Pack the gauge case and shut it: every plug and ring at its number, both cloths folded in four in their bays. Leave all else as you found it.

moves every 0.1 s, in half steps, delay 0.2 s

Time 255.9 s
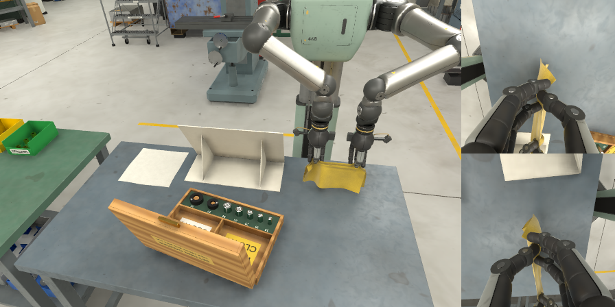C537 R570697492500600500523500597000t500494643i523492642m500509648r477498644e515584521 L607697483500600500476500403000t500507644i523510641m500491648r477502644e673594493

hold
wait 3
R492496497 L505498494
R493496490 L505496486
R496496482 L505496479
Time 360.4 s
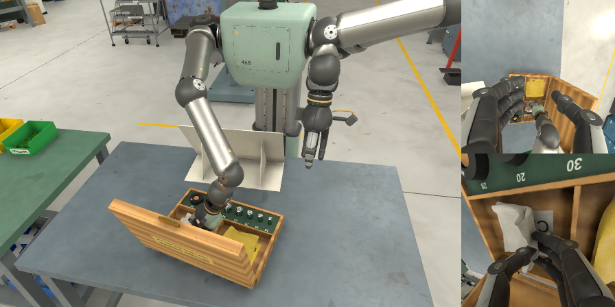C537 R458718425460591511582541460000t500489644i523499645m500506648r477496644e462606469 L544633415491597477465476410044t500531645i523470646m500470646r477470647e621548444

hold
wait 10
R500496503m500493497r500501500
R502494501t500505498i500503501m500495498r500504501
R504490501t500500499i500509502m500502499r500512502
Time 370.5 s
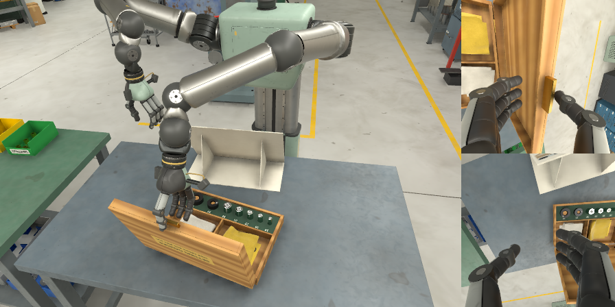C537 R417635481500600501591500458060t500461645i523538647m500538647r477538646e390551548 L450654385484593466461463416053t500536645i523466646m500465646r477465647e527568442

L509496509503500500500t500499500i500501500m500501500r500502500
L509492511504500498500t500498500r500501500
L509490511504500498500t500494499i500503500m500502500r500503499
L508490513t500491499i500504500m500504500r500504500
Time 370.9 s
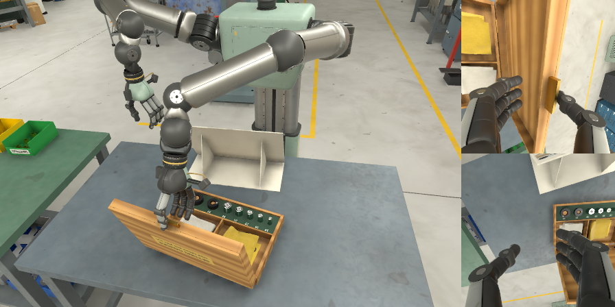C537 R417635481500600501591500458060t500461645i523538647m500538647r477538646e390551548 L451654386485593467461464415053t500536645i523466646m500465646r477466647e528568442

L509492511503500500500t500499500i500500501m500501500r500499500
L509494511504500498500i500499500r500499500
L507494510t500503500
L505496506
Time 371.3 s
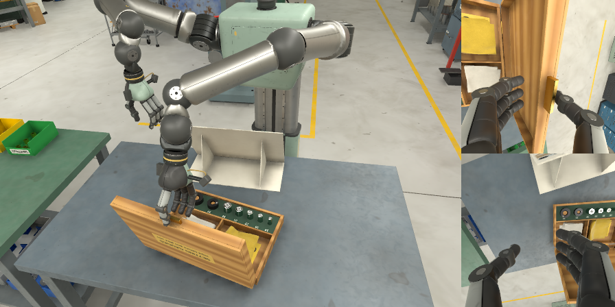C537 R417635481500600501591500458060t500461645i523538647m500538647r477538646e390551548 L452653388486594469460466415048t500533645i523468647m500467646r477468647e529567442

hold
hold
Lt500499500
hold
Lt500498500
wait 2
L507496510503500500500t500498500
L510492517506500499500t500499500i500502500m500501500r500501500
L510488520506500499500t500497500i500501500
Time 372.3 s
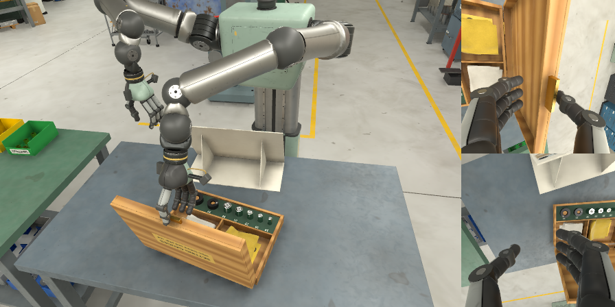C537 R417635481500600501591500458060t500461645i523538647m500538647r477538646e390551548 L452653389487595470460467414051t500536645i523467646m500467646r477467646e528566442

L510488520507500497500t500494499i500503500m500503500r500503500
R503498502 L514488522507500497500t500490498i500504499m500504499r500504499
L514488525507500497500t500494499i500502500m500502500r500502500
L515488523508500496500t500494499i500502500m500502500r500502500
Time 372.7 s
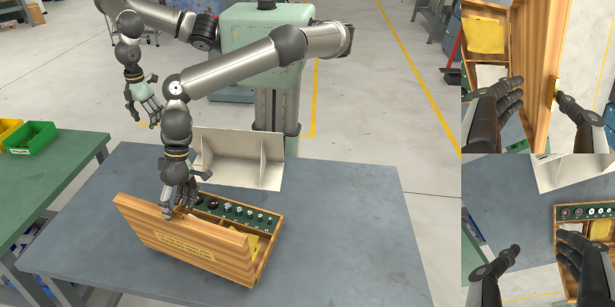C537 R417635481500600501591500458060t500461645i523538647m500538647r477538646e390551548 L454651392488596474460472413049t500535645i523468647m500468646r477468646e529565442

L516486526509500494500t500498499i500499500m500499500r500499500
L516488526509500494500t500497499i500501500m500501500r500501500
L517490527511500495500t500499500i500499500m500499500r500499500
L517490527511500495500t500497500i500501500m500501500r500501500
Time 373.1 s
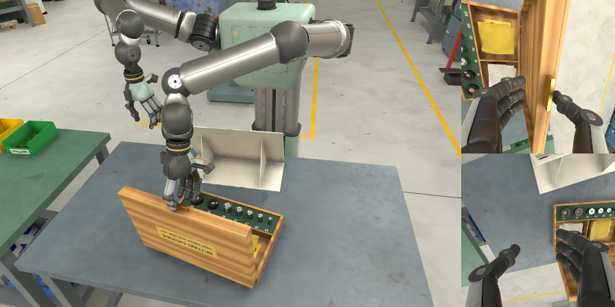C537 R417635481500600501591500458060t500461645i523538647m500538647r477538646e390551548 L456649397491598480459478411042t500530644i523471646m500470646r477471646e530563442

L517490527511500495500t500499500i500499500m500499500r500499500
L515492528510500497500t500497499i500501500m500501500r500501500
L513494527508500496500t500497499
L515498531501500498500t500493499i500505500m500505500r500505500
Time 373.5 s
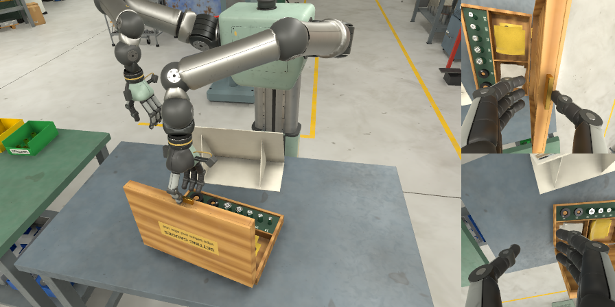C537 R417635481500600501591500458060t500461645i523538647m500538647r477538646e390551548 L459647403495599489458488410041t500529644i523471646m500470646r477470646e531561442

L518502533492500504500
L518504533489500505500t500494499i500505499m500505499r500505499
L518502530491500506500t500494499i500504499m500504499r500504499
L516502529491500506500i500504500m500504500r500504500
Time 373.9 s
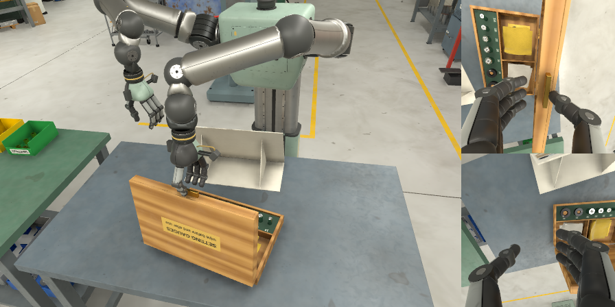C537 R416635481500600501591500458060t500461645i523538647m500538647r477538646e390551548 L461647409495599488458487410034t500525644i523474646m500474646r477474646e535559440

L516504529489500505500t500496499i500503500m500503500r500503500
L516506529489500505500t500496499i500503500m500503500r500503500
L515506528491500506500t500496500i500503500m500503500r500503500
L515506528491500506500e512494497
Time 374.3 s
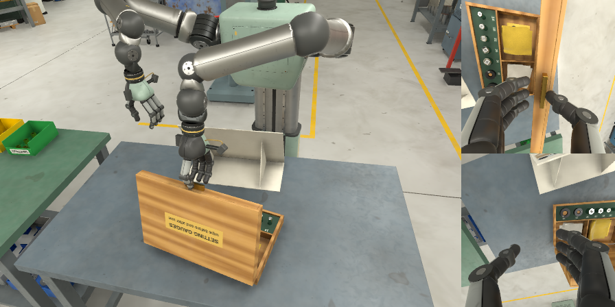C537 R417635481500600501591500458060t500461645i523538647m500538647r477538646e390551548 L464648414491598480459479411025t500521643i523479646m500478646r477478646e542557437

L517506527489500505500t500497500i500503500m500503500r500503500
L518506530489500505500t500497500i500503500m500503500r500503500
L517508532489500505500t500497500i500503500m500503500r500503500
L517510532489500505500t500497500m500503500r500503500
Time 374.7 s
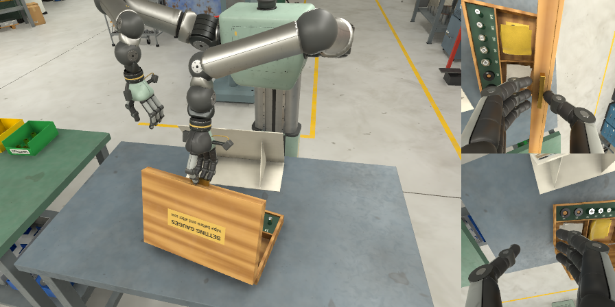C537 R417635481500600501591500458060t500461645i523538647m500538647r477538646e390551548 L467650420487595473460470413018t500517643i523482646m500481645r477481646e545556436

L517512532488500506500t500505502i500498501m500498501r500498501
L516512529489500505500i500497501r500497501
L517514527489500505500
L514512525491500506500
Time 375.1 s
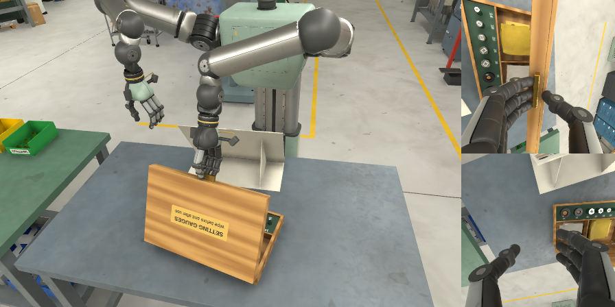C537 R417635481500600501591500458060t500461645i523538647m500538647r477538646e390551548 L470652427483592464461460417016t500517644i523483646m500483646r477483646e546556436

L512510524492500504500
L512508518493500503500
L509506514493500503500
L506502509
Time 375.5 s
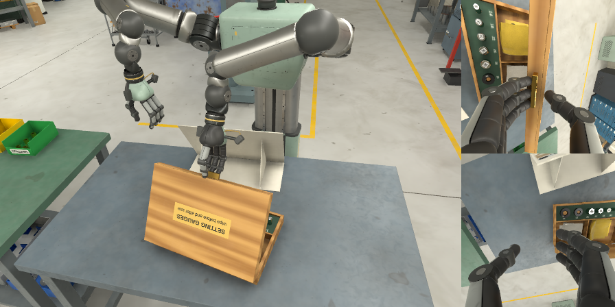C537 R417635481500600501591500458060t500461645i523538647m500538647r477538646e390551548 L472655431481589459463454419021t500520644i523481647m500481646r477481647e545556436

hold
hold
hold
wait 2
L503498500
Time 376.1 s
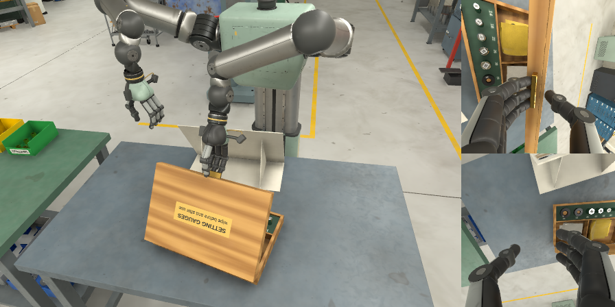C537 R417635481500600501591500458060t500461645i523538647m500538647r477538646e390551548 L473656433480588456463452421022t500520645i523480647m500481647r477480647e544556436

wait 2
L505502506499504502500r500501500
L508508513496510502500t500503500i500499500m500499500r500499500
L510512520496516502500
L512512524495520504500i500499500m500498500r500498500
L516514526494522505500t500503501i500497500m500497500r500497500
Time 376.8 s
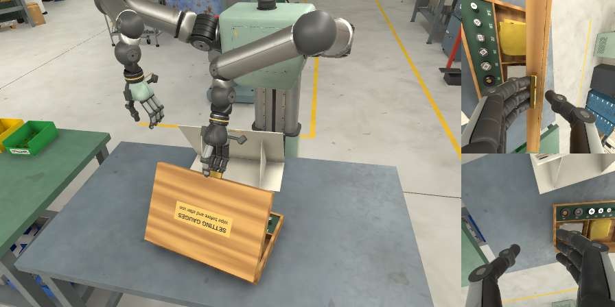C537 R417635481500600501591500458060t500461645i523538647m500538647r477538646e390551548 L473657435477587456459450423024t500521645i523480647m500480647r477480647e545557436

L516516529494522505500t500502500m500498500r500498500e509504494
L515516528492524504500t500504500i500496499m500496500r500496500
L513516527494524505500t500503500
L515518528495524504500m500498500
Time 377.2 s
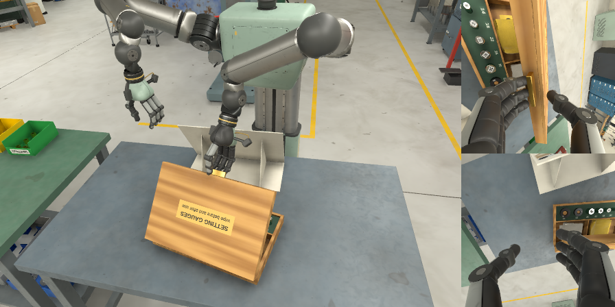C537 R417635481500600501591500458060t500461645i523538647m500538647r477538646e390551548 L476661441465583456448444435030t500525645i523474647m500477647r477477647e547558434

L517518527495524504500t500502500i500500499m500498500r500498500
L516520526498524503500t500503500i500500499m500498500r500498500
L514522525499524502500t500502500
L511524525500524500500t500503500i500500499m500497500r500497500
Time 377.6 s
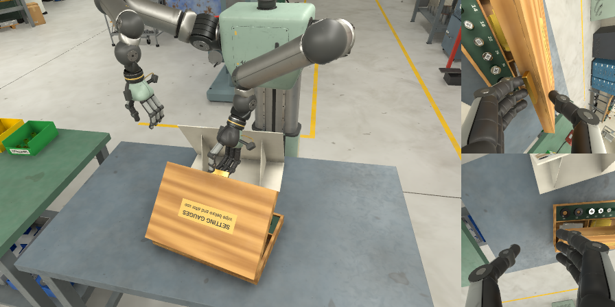C537 R417635481500600501591500458060t500461645i523538647m500538647r477538646e390551548 L478665447456581461439441447036t500527645i523471646m500474647r477474647e551562431

L511524525500524500500i500501500
L511524525500524500500t500502500
L512524524502524501500
L514524522502524501500i500504500
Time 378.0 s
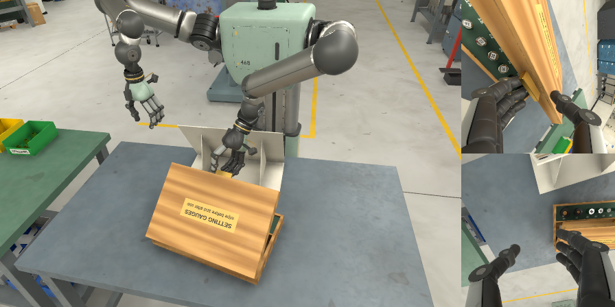C537 R417635481500600501591500458060t500461645i523538647m500538647r477538646e390551548 L480670452450581468431441457040t500530645i523468646m500472647r477472647e556566429

L515526521500526500500
L515528521500526500500i500505500e537526490
L513526519500524500500i500505500e536528491
L512526518500524500500e547544490
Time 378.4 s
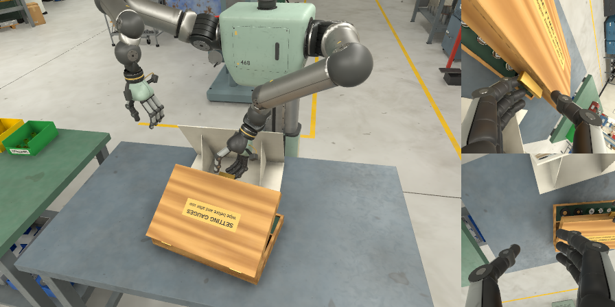C537 R417635481500600501591500458060t500461645i523538647m500538647r477538646e390551548 L483677457445581479424441472041t500530645i523469647m500471647r477471647e566574425

L512528518500524500500i500505499e553554491
Re501502498 L514528518499524502500i500506499e548548495
L514530518499526502500e546548498
L514530518500526500500i500505499e547550500
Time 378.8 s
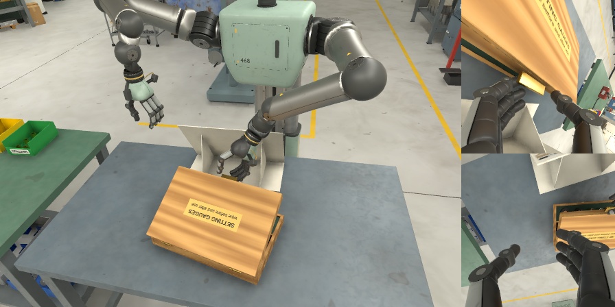C537 R417634481500600501591500458060t500461645i523538647m500538647r477538646e389550548 L484682461443581488420442484042t500530645i523470647m500471647r477471647e573581424

L511524515500524500500e538540502
L514530515500524500500e535538503
L513530512500526500500i500503499e534538505
L513530509500524500500
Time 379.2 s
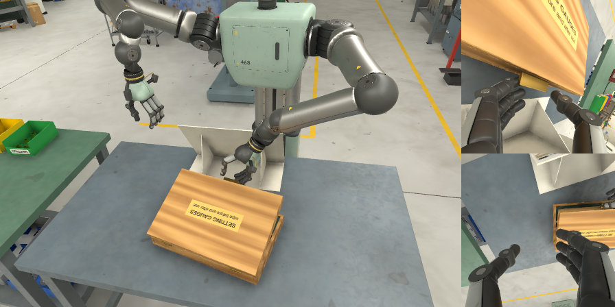C537 R417635481500600501591500458060t500461645i523538647m500538647r477538646e390551548 L487690465442581500419442501042t500530645i523472646m500471647r477471647e584594424

L510528510500522500500
L509524509500520500500i500502500
L507522510500518500500i500501500e509520504
L506520509500512500500e513528507
